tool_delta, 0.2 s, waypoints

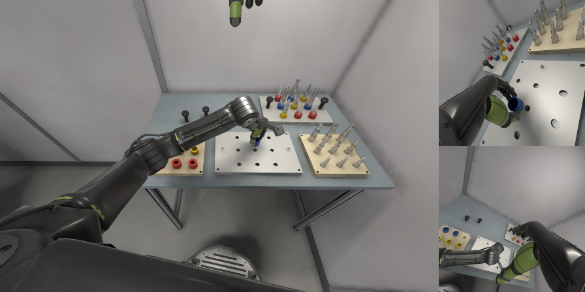R 32 56 325, 0 100 0, 18 0 98, 96, tips 15 -12 123, 21 106 124, 4 106 125, -13 107 122, -28 104 102. L 145 475 423, 0 100 0, -62 0 -79, 27, tips 15 -24 124, 24 -66 125, 6 -66 125, -10 -42 56, -22 -42 51. Base. Camera 551, 0 77 63, 100 0 0

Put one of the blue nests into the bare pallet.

R500500500t500500500 L542478500500500503485t501486497i499507498m500505498r500500499l501501501 B500500500
